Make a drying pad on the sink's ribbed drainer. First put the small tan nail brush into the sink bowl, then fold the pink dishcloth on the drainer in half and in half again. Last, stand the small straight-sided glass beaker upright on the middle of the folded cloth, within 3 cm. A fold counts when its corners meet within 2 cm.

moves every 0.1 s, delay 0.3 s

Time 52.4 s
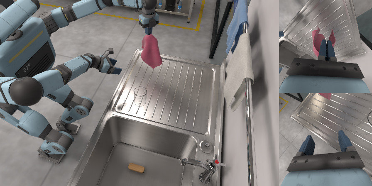C550 R471699470575556535542500409071e403633368 L514665502500600500589500546002e454648577

hold
hold
hold
hold
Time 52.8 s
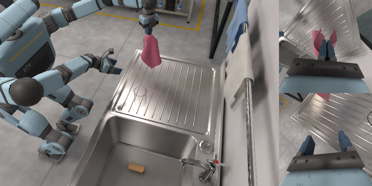C550 R471699470575556535542500409071e403634367 L514665502500600500589500546002e454648577

hold
hold
hold
hold
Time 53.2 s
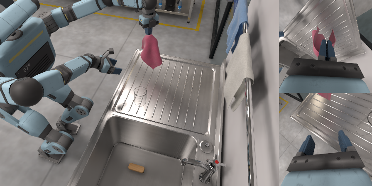C550 R471699470575556535542500409071e403634367 L514665502500600500589500546002e454648577

hold
hold
hold
hold
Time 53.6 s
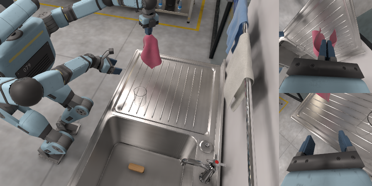C550 R471699470575556535542500409071e403634367 L514665502500600500589500546002e454648577

hold
hold
hold
hold
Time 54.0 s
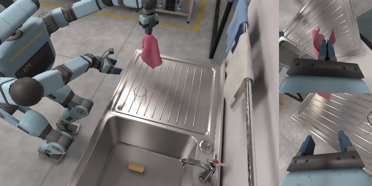C550 R471699470575556535542500409071e403634367 L514665502500600500589500546002e454648577

hold
hold
hold
hold
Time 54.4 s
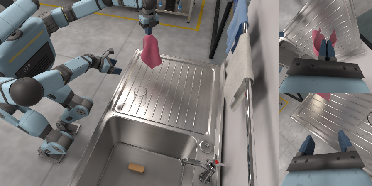C550 R471699470575556535542500409071e403634367 L514665502500600500589500546002e454648577

hold
hold
hold
hold
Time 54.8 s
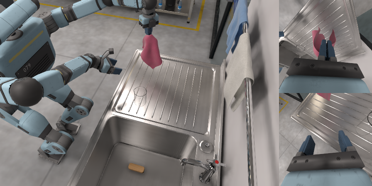C550 R471699470575556535542500409071e403634367 L514665502500600500589500546002e454648577

hold
hold
hold
L498500498500489500500
